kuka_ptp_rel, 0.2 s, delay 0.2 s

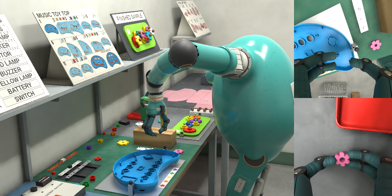R joints 77 34 -81 42 91 -71 11, 597 -240 -1, 0 0 -100, 98 21 0, 22, tips 0 -21 129, 12 18 130, -12 18 130. L joints 81 103 -94 136 -94 64 -60, 282 361 122, 0 0 -100, -35 -94 0, 25, tips 0 21 130, 12 -20 131, -12 -20 130. Torso joints 485. Base. Camera -389 1736 677, 45 -86 -25, -89 -45 -3

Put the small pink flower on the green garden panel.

R: PTP_REL {A1 -0.21, A2 6.05, A3 -0.43, A4 13.99, A5 -2.17, A6 0.37, A7 7.44}
R: GRIP(6.9)
L: PTP_REL {A1 -0.01, A2 -0.01, A3 -0.01, A4 -0.05, A5 0.02, A6 -0.01, A7 -0.04}
